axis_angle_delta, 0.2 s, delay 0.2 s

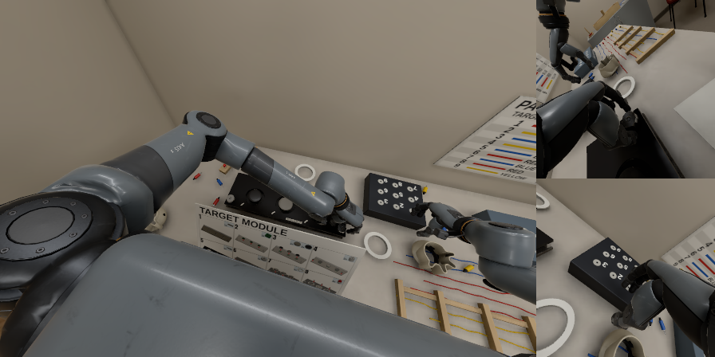R 451 -400 106, 0 1 -100, 100 2 0, 52, tips 17 12 124, 27 81 124, 6 81 125, -13 40 67. L 386 -172 57, 0 0 -100, 3 100 0, 23, tips 17 -19 123, 26 -73 125, 6 -44 75, -13 -40 66. Base. Head 17 57. Camera 117 20 684, 52 16 -84, 29 -96 0

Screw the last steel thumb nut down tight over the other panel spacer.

right position: 0.0 0.1 0.0; gripper: 5.2; thumb: 0.0 0.0 0.0; index: 0.0 0.0 0.0; middle: 0.0 0.0 0.0; ring: 0.0 0.0 0.0
left position: 0.0 0.0 0.0; gripper: 1.3; thumb: 0.0 -0.6 0.1; index: -0.1 0.7 0.0; middle: 0.0 -0.1 -0.1; ring: 0.0 0.0 -0.1
